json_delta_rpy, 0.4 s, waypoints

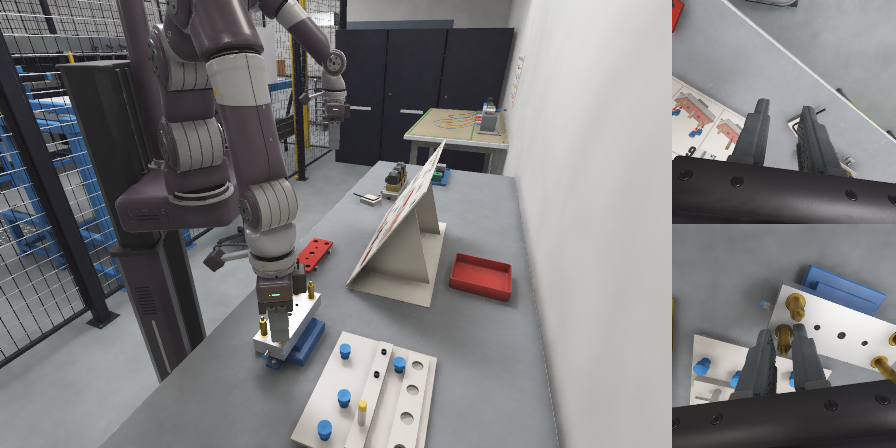R 216 -465 940, 0 0 -100, 0 100 0, 20. L 386 133 1086, 0 0 -100, 5 100 0, 30. Base. Camera 247 -892 1353, 13 88 -47, 99 -14 0

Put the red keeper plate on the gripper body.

{"right": {"position": {"x": 2.3, "y": 11.6, "z": 46.4}, "rotation": {"roll": -0.1, "pitch": -0.1, "yaw": 2.0}, "grip": 0.64}, "left": {"position": {"x": 0.0, "y": -0.3, "z": 0.1}, "rotation": {"roll": -0.1, "pitch": 0.0, "yaw": 0.0}}, "base": {"forward": 0.0, "left": 0.1, "turn_left": 0.0}}
